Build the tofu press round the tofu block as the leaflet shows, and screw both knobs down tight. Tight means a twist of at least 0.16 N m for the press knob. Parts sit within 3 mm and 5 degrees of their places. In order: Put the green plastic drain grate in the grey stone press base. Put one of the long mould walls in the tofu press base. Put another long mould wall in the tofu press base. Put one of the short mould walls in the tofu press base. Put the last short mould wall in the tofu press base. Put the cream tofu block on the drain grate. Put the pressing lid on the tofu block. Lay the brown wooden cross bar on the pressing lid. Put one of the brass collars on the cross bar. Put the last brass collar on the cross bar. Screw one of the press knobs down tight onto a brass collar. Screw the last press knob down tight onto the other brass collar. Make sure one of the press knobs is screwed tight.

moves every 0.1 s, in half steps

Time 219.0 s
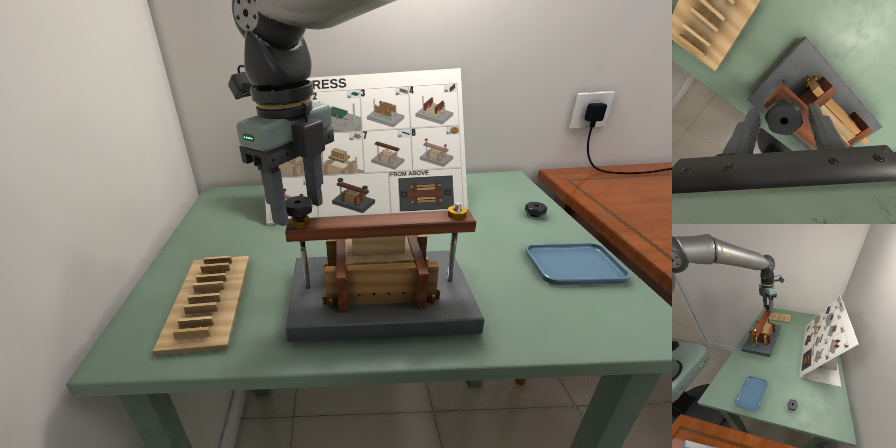C530 R484558361501600499560500580054e556486309

R500500500500446500500
R500500500500470500500
hold
R500500500500500500500
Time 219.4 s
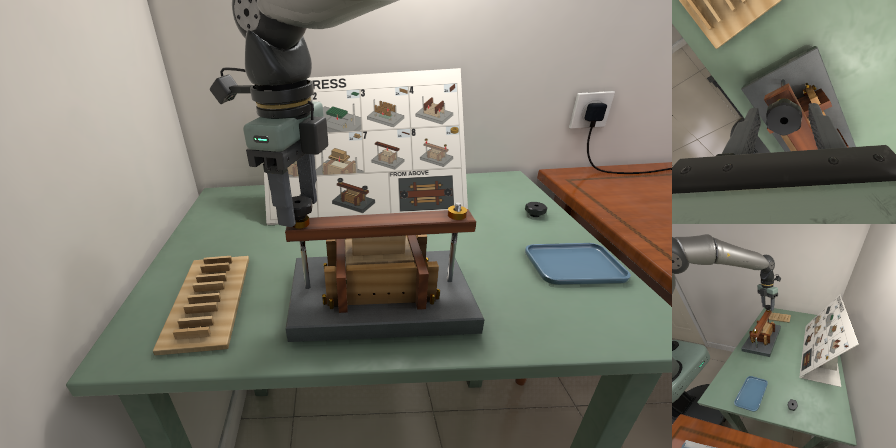C530 R484558361501600499538500592054e557486310

hold
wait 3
R500500500500500500496
hold
R500500500500500500496
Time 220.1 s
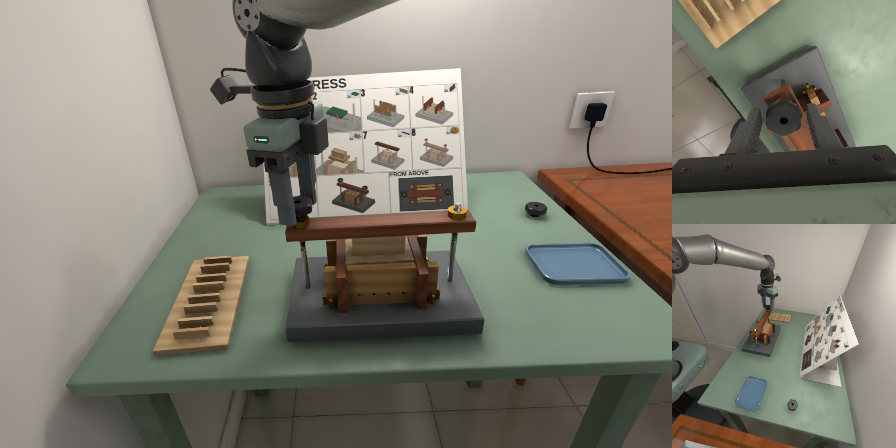C530 R484558361501600499538500592050e557486310

hold
R500500500500500500496
hold
R500500500500500500496
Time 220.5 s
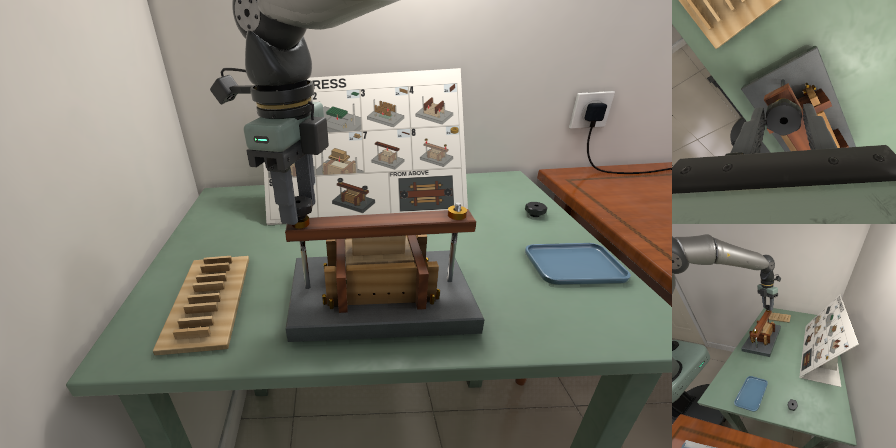C530 R484558361501600499538500592042e557486310

hold
R500500500500500500496
hold
R500500500500500500496
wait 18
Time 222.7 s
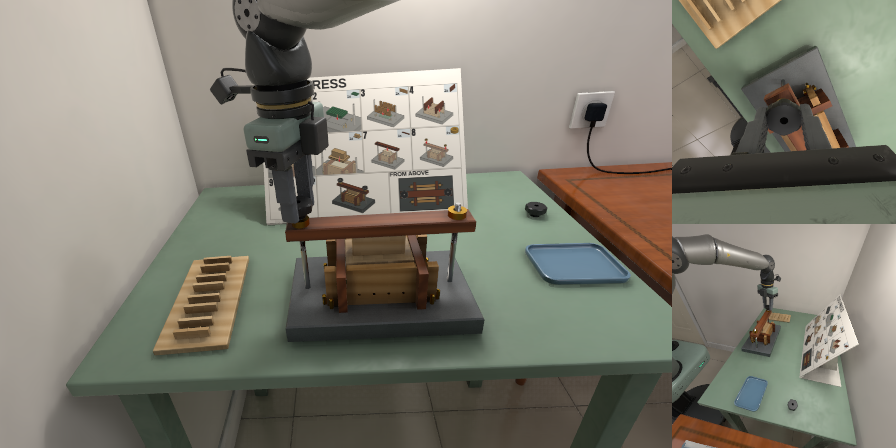C530 R484558361501600499538500592035e557486310

R500500500500508500500
R500500500500536500500
R500500500500564500500
R500500500500570500500
